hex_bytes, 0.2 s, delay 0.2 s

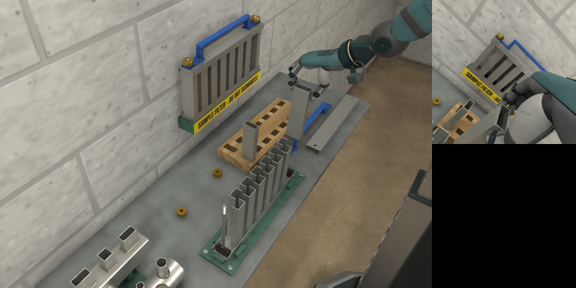R 222 520 774, -15 98 13, -77 -20 61, 37, tips 15 22 124, 21 73 125, 4 73 125. Base. Camera 844, 0 67 74, 100 0 0

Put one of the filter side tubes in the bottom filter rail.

8027B096E800800800C5C800800800800800800800800800800800800
